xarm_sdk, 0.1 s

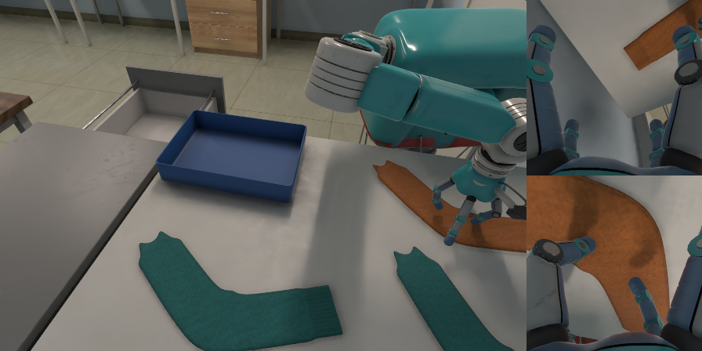R 392 -117 830, -1 1 -100, -61 -80 0, 51, tips 0 -33 123, 96 0 109, 0 32 123, -96 0 109. L 522 71 1035, 0 0 -100, 0 -100 0, 126, tips 0 73 123, 73 0 123, 0 -73 123, -73 0 123. Camera 776 -525 1322, -71 2 -70, 3 100 0
right.set_servo_cartesian([392.0, -117.0, 829.9, -180.0, 0.7, -37.3])
right.set_gripper_position(346)
right.move_thumb(0.0, -32.5, 123.1)
right.move_index(96.2, 0.0, 108.6)
right.move_middle(0.0, 32.1, 123.2)
right.move_ring(-96.2, 0.0, 108.6)
left.set_servo_cartesian([521.8, 71.4, 1035.1, 179.8, 0.0, -0.1])
left.set_gripper_position(850)
left.move_thumb(0.0, 72.7, 123.1)
left.move_index(72.8, 0.0, 123.1)
left.move_middle(0.0, -72.8, 123.1)
left.move_ring(-72.8, 0.0, 123.1)

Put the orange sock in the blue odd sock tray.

right.set_servo_cartesian([391.5, -117.4, 825.5, -179.9, 0.6, -37.4])
right.move_thumb(0.0, -32.7, 123.1)
right.move_index(96.1, 0.0, 108.8)
right.move_middle(0.0, 32.7, 122.6)
right.move_ring(-96.2, 0.0, 108.8)
left.set_servo_cartesian([521.7, 71.5, 1035.1, 179.8, 0.0, -0.1])
